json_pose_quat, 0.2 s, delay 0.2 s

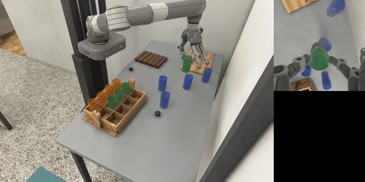R 609 212 209, 8 -2 -100, 98 -20 8, 44, tips 0 -35 175, 30 108 170, 0 32 177, -30 98 175. Base. Camera 968 -676 741, -49 57 -66, 76 65 0
{"arm": {"position": [0.609, 0.212, 0.209], "rotation": [0.030, 0.773, 0.633, 0.024], "gripper": 0.044, "thumb": [0.000, -0.035, 0.175], "index": [0.030, 0.108, 0.170], "middle": [0.000, 0.032, 0.177], "ring": [-0.030, 0.098, 0.175]}, "base": [0.000, 0.000, 0.000]}

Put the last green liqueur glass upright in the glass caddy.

{"arm": {"position": [0.579, 0.116, 0.220], "rotation": [0.026, 0.718, 0.695, 0.024], "gripper": 0.029, "thumb": [0.000, -0.011, 0.168], "index": [0.030, 0.108, 0.171], "middle": [0.000, -0.002, 0.165], "ring": [-0.030, 0.096, 0.175]}}
